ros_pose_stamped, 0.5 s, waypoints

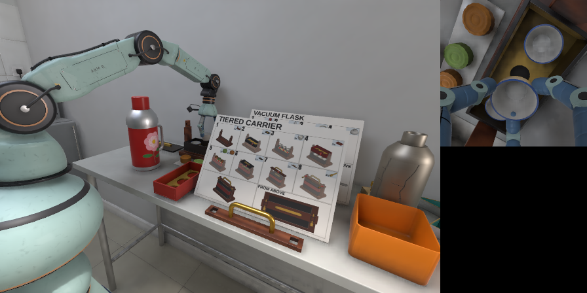R 572 -262 976, -13 3 -99, 96 -24 -14, 46, tips 0 -31 146, 27 16 146, -27 15 146. Base. Camera -342 -585 1238, 91 25 -32, 27 -96 3
pose: {position: {x: 0.5716, y: -0.2619, z: 0.9764}, orientation: {x: -0.786, y: -0.615, z: 0.044, w: 0.052}}
gripper: {position: 0.0457}
thumb: {thumb_x: 0.0000, thumb_y: -0.0306, thumb_z: 0.1461}
index: {index_x: 0.0268, index_y: 0.0161, index_z: 0.1460}
middle: {middle_x: -0.0269, middle_y: 0.0149, middle_z: 0.1462}
base: {forward: 0.0000, left: 0.0000, turn_left: 0.000}

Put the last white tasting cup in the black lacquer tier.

pose: {position: {x: 0.5725, y: -0.2642, z: 0.9371}, orientation: {x: -0.786, y: -0.615, z: 0.044, w: 0.048}}
gripper: {position: 0.0309}
thumb: {thumb_x: 0.0000, thumb_y: -0.0236, thumb_z: 0.1444}
index: {index_x: 0.0163, index_y: 0.0107, index_z: 0.1422}
middle: {middle_x: -0.0166, middle_y: 0.0092, middle_z: 0.1426}
base: {forward: 0.0001, left: 0.0000, turn_left: 0.000}
